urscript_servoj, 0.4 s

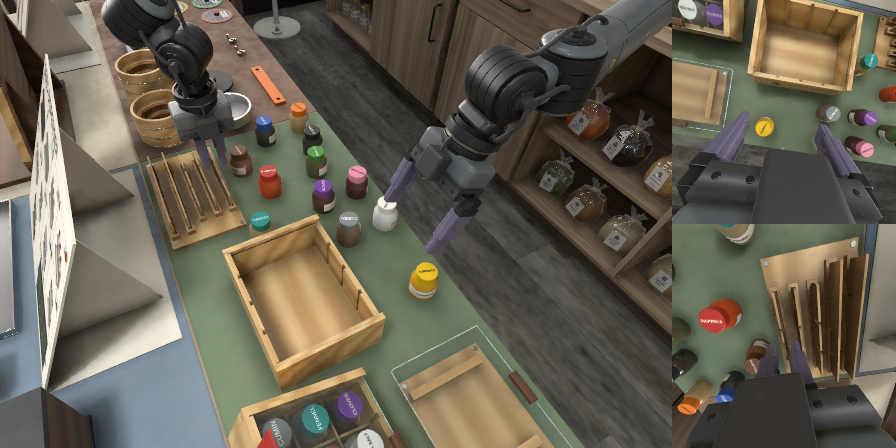R joints -6 62 -48 108 -44 -41 56, 204 -338 877, 0 0 -100, 71 -71 0, 20. L joints -20 16 -28 116 -21 -65 9, 303 52 959, 30 -30 -91, -71 -71 0, 94. Torso joints 655. Base. Camera 711 61 1415, -61 -19 -77, -31 95 1
servoj([-0.0962, 1.0901, -0.8378, 1.8842, -0.7629, -0.7189, 0.9775]) # right
rq_move(201) # right
servoj([-0.3498, 0.2789, -0.4939, 2.0200, -0.3669, -1.1271, 0.1557]) # left
rq_move(0) # left
set_torso([0.655])
set_base([0.000, 0.000, 0.0000])

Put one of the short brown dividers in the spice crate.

servoj([-0.0943, 1.0475, -0.8584, 1.8062, -0.7057, -0.7061, 0.9025]) # right
set_base([0.000, 0.000, -0.0001])
